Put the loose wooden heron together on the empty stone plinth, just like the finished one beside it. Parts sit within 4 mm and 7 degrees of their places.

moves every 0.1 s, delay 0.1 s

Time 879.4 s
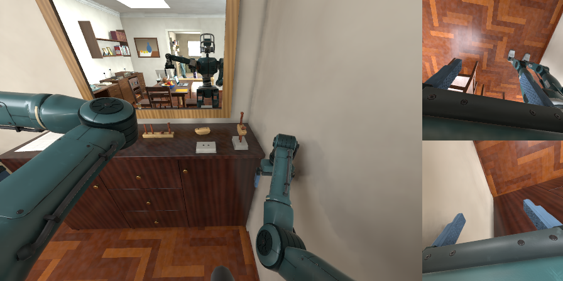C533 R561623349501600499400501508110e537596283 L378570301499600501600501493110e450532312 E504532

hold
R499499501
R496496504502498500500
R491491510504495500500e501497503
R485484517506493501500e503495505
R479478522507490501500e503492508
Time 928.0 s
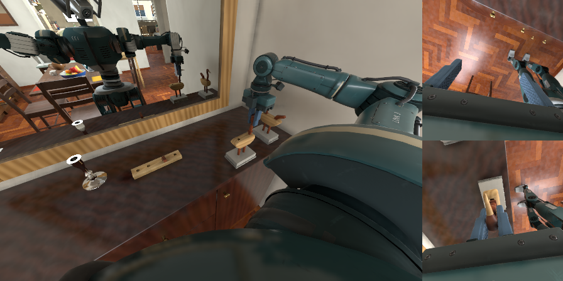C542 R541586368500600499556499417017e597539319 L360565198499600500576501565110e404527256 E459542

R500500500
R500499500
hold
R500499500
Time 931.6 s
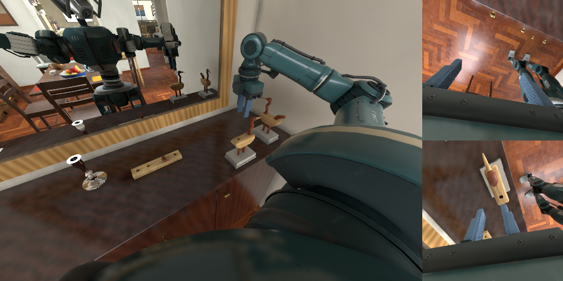C542 R523573366500600500532500405031e585543330 L360565198499600500576501565110e404527256 E459542

R453500493500518501500
R453501493500519501500e466504519
R452503492499519501500
R452505492500518501500e465500515
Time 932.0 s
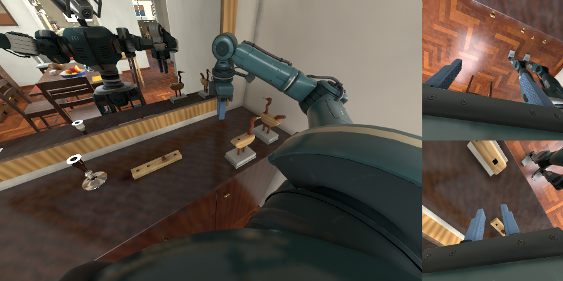C542 R505573363499600500507500400031e574545338 L360565198499600500576501565110e404527256 E459542

R453507493500518501500e466498512
R454507493500519502500
R454510493500519502500
R454513494501518501500
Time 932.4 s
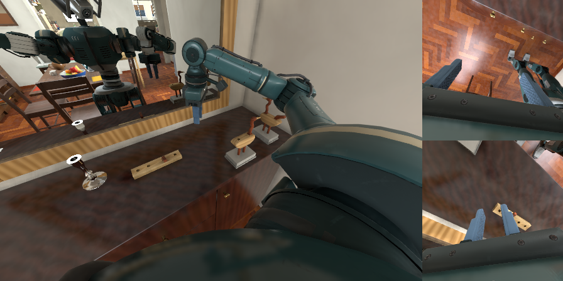C542 R484576360497600501479500402031e557545344 L360565198499600500576501565110e404527256 E459542

R454516494501518501500
R456518493500519501500
R459522493500518501500
R461526494501518501500
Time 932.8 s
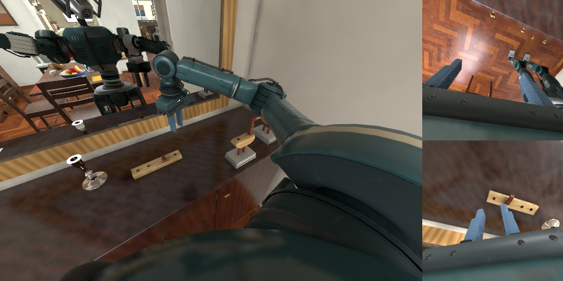C542 R464583358497600502452500412031e540548346 L360565198499600500576501565110e404527256 E459542

R465530495501518501500
R469535495501518501500e476512495
R477540497501519502500
R484544499501519502500
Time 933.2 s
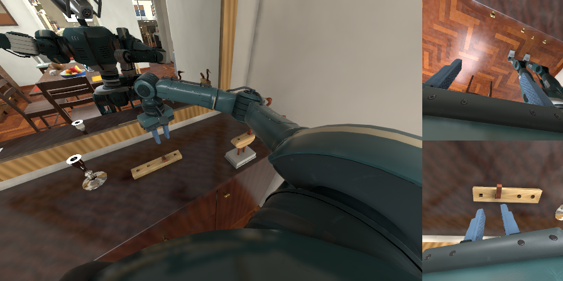C542 R449597355497600504430501429031e526553345 L360565198499600500576501565110e404527256 E459542

R491541500501515501500
R496534500501511500500
R498529501501507500500
R498528500
